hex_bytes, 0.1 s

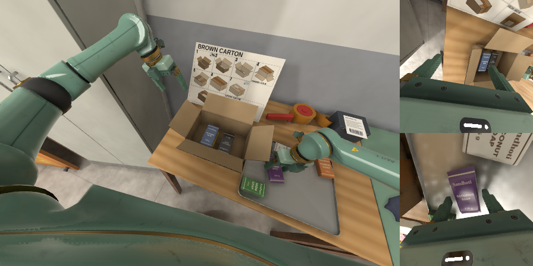R 313 552 196, -17 98 0, 98 17 -5, 70. L -110 367 469, 37 93 0, 85 -34 -40, 110. Base. Camera 583, 0 83 56, 100 0 0

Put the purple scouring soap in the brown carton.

8008008008008008005C6800800800800800800000800800800
